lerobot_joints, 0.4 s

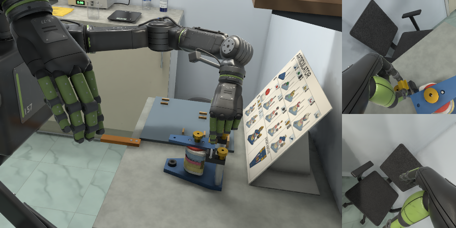R joints 149 61 -96 113 -84 114 -105, 357 -310 379, 0 0 -100, 86 -51 0, 96, tips 15 -12 123, 21 106 124, 4 106 125, -13 107 122, -28 104 102. L joints 95 24 -85 64 120 -75 -50, 552 48 153, -3 -1 -100, -1 100 -1, 6, tips 15 -32 124, 15 -62 125, 7 -45 63, -10 -43 56, -22 -42 51. Torso joints 380. Base. Camera 583 -726 645, -16 85 -49, 97 22 7
{"right_j1.pos": 148.6, "right_j2.pos": 60.9, "right_j3.pos": -95.7, "right_j4.pos": 113.0, "right_j5.pos": -83.7, "right_j6.pos": 114.2, "right_j7.pos": -105.3, "right_grip.pos": 100, "right_thumb_x.pos": 15.0, "right_thumb_y.pos": -12.0, "right_thumb_z.pos": 123.1, "right_index_x.pos": 21.1, "right_index_y.pos": 105.7, "right_index_z.pos": 124.2, "right_middle_x.pos": 4.0, "right_middle_y.pos": 106.2, "right_middle_z.pos": 125.3, "right_ring_x.pos": -12.5, "right_ring_y.pos": 106.7, "right_ring_z.pos": 121.6, "right_little_x.pos": -28.1, "right_little_y.pos": 104.4, "right_little_z.pos": 102.2, "left_j1.pos": 94.9, "left_j2.pos": 23.9, "left_j3.pos": -84.8, "left_j4.pos": 64.3, "left_j5.pos": 120.3, "left_j6.pos": -74.6, "left_j7.pos": -50.0, "left_grip.pos": 7, "left_thumb_x.pos": 15.1, "left_thumb_y.pos": -31.9, "left_thumb_z.pos": 123.7, "left_index_x.pos": 15.4, "left_index_y.pos": -61.6, "left_index_z.pos": 124.9, "left_middle_x.pos": 6.7, "left_middle_y.pos": -44.9, "left_middle_z.pos": 62.9, "left_ring_x.pos": -10.2, "left_ring_y.pos": -43.1, "left_ring_z.pos": 55.7, "left_little_x.pos": -22.0, "left_little_y.pos": -42.0, "left_little_z.pos": 51.1, "t1.pos": 379.8, "forward.pos": 0.0, "left.pos": 0.0, "turn_left.pos": 0.0}

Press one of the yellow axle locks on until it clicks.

{"right_j1.pos": 148.6, "right_j2.pos": 60.9, "right_j3.pos": -95.7, "right_j4.pos": 113.0, "right_j5.pos": -83.7, "right_j6.pos": 114.2, "right_j7.pos": -105.3, "right_grip.pos": 100, "right_thumb_x.pos": 14.9, "right_thumb_y.pos": -11.9, "right_thumb_z.pos": 123.1, "right_index_x.pos": 21.1, "right_index_y.pos": 105.6, "right_index_z.pos": 124.3, "right_middle_x.pos": 3.9, "right_middle_y.pos": 106.2, "right_middle_z.pos": 125.3, "right_ring_x.pos": -12.6, "right_ring_y.pos": 106.7, "right_ring_z.pos": 121.6, "right_little_x.pos": -28.2, "right_little_y.pos": 104.3, "right_little_z.pos": 102.2, "left_j1.pos": 93.1, "left_j2.pos": 23.3, "left_j3.pos": -84.8, "left_j4.pos": 64.8, "left_j5.pos": 119.3, "left_j6.pos": -72.7, "left_j7.pos": -50.2, "left_grip.pos": 0, "left_thumb_x.pos": 16.8, "left_thumb_y.pos": -46.0, "left_thumb_z.pos": 119.5, "left_index_x.pos": 17.7, "left_index_y.pos": -47.3, "left_index_z.pos": 119.9, "left_middle_x.pos": 6.7, "left_middle_y.pos": -45.1, "left_middle_z.pos": 63.1, "left_ring_x.pos": -10.4, "left_ring_y.pos": -43.4, "left_ring_z.pos": 55.4, "left_little_x.pos": -21.2, "left_little_y.pos": -41.2, "left_little_z.pos": 51.0, "t1.pos": 379.8, "forward.pos": 0.2, "left.pos": 0.0, "turn_left.pos": 0.0}
